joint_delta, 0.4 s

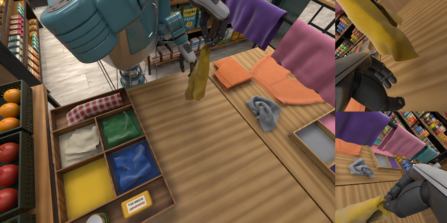R joints 109 34 -77 120 66 -93 76, 483 -87 1103, 7 1 -100, 99 13 7, 0, tips 12 43 123, 17 53 125, 3 52 124. L joints 15 -1 -46 126 -18 -95 26, 396 5 853, 9 -1 -100, -97 22 -9, 30, tips 15 -24 124, 21 -70 125, 4 -69 125. Torso joints 275. Base. Camera 599 -538 1379, -26 47 -85, 85 53 4

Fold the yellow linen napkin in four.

R500500500500500500500501t506521491i502484493m501493497 L500500500500500500500501t500500500i500500500m500500500 B500500500
